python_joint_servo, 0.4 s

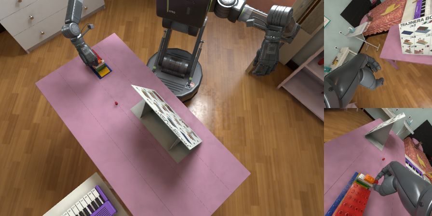R joints 96 79 -101 93 121 -55 -58, 456 -389 114, 0 0 -100, 50 86 0, 4, tips 15 33 124, 16 59 125, 7 45 63, -11 43 56, -22 42 51. L joints 93 79 -38 112 81 -109 39, 390 428 408, 0 0 -100, -97 -25 0, 26, tips 15 -26 124, 21 -67 126, 4 -67 125, -12 -68 122, -28 -70 109. Torso joints 219. Base. Camera 1014 186 1223, -35 -10 -93, -32 95 3
right.servo_j([1.682, 1.379, -1.768, 1.627, 2.113, -0.962, -1.020])
right.gripper.move(0.004)
right.move_thumb(0.015, 0.033, 0.124)
right.move_index(0.016, 0.059, 0.125)
right.move_middle(0.007, 0.045, 0.063)
right.move_ring(-0.011, 0.043, 0.056)
right.move_little(-0.022, 0.042, 0.051)
left.servo_j([1.628, 1.383, -0.658, 1.952, 1.411, -1.901, 0.676])
left.gripper.move(0.026)
left.move_thumb(0.015, -0.026, 0.124)
left.move_index(0.021, -0.067, 0.126)
left.move_middle(0.004, -0.067, 0.125)
left.move_ring(-0.012, -0.068, 0.122)
left.move_little(-0.028, -0.070, 0.109)
torso.move(0.219)
base.move(0.000, 0.000, 0.000)

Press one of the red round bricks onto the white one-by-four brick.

right.servo_j([1.673, 1.376, -1.770, 1.622, 2.117, -0.954, -1.028])
right.gripper.move(0.000)
right.move_thumb(0.016, 0.044, 0.121)
right.move_index(0.018, 0.049, 0.122)
right.move_ring(-0.011, 0.043, 0.055)
right.move_little(-0.021, 0.042, 0.051)
left.servo_j([1.628, 1.382, -0.658, 1.951, 1.410, -1.902, 0.676])
left.move_ring(-0.012, -0.069, 0.122)
